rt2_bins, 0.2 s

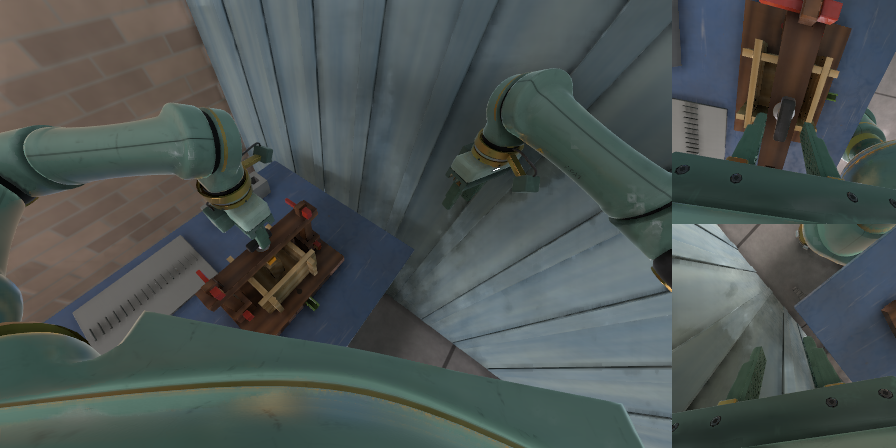R 473 -199 232, 0 0 -100, -57 82 0, 45. L 309 203 238, 0 0 -100, -50 -87 0, 40. Base. Camera 118 12 613, 54 9 -84, 17 -99 0

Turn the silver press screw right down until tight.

0 128 128 128 128 128 128 152 128 128 143 128 128 147 161 128 128 128
